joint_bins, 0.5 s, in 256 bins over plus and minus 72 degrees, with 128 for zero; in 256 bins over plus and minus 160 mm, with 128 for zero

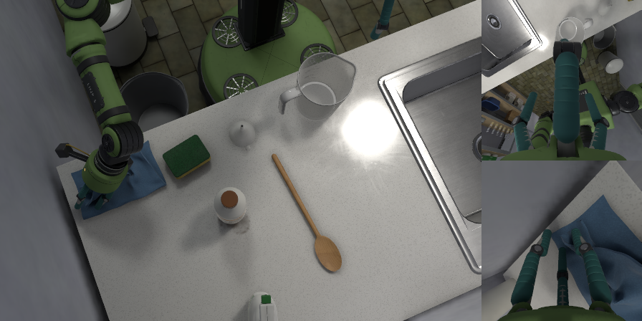R joints 41 84 -50 86 46 -73 -68, 437 -680 938, 19 -61 -77, -94 11 -32, 38. L joints 143 -12 -108 36 145 -115 53, 409 -62 1323, 0 0 -100, 0 -100 0, 102. Torso joints 728. Camera 711 -426 2055, -20 8 -98, 39 92 0

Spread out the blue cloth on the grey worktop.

128 128 128 128 128 128 128 70 128 128 128 127 128 128 128 255 128
